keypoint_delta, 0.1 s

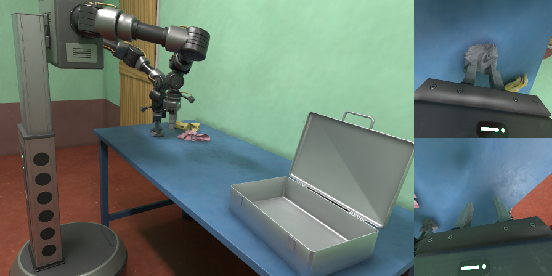R -130 378 1410, 0 100 0, -9 0 -100, 46. L -251 488 1751, -5 94 35, -11 -35 93, 26. Base. Camera 541, 2 29 96, 100 -8 0

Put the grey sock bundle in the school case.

R500500500 L499499497502503494502501494 B500500500
